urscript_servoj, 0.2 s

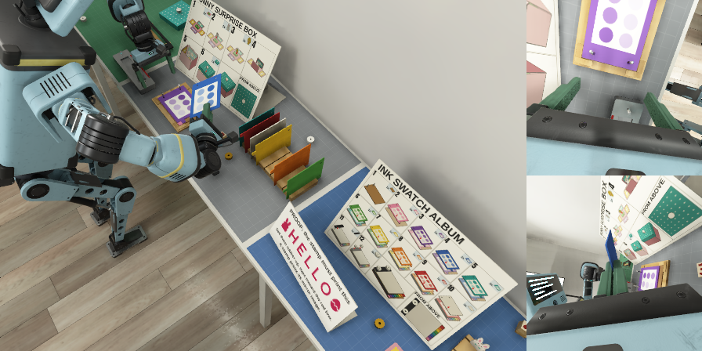R joints 34 122 -51 110 -133 -72 101, 404 -436 185, 59 81 -1, 36 -27 -89, 1. L joints 129 6 -98 104 -83 66 7, 392 -104 64, 0 -26 -97, -100 0 0, 110. Torso joints 380. Base. Camera 7 -1226 1168, 33 42 -84, 79 -61 0
servoj([0.5877, 2.1276, -0.8894, 1.9199, -2.3255, -1.2516, 1.7681]) # right
rq_move(253) # right
servoj([2.2593, 0.0973, -1.7063, 1.8081, -1.4497, 1.1580, 0.1278]) # left
rq_move(0) # left
set_torso([0.380])
set_base([0.000, 0.000, 0.0000])

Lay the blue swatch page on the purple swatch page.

servoj([0.5026, 2.1113, -0.7909, 1.9123, -2.3951, -1.2768, 1.8903]) # right
rq_move(255) # right
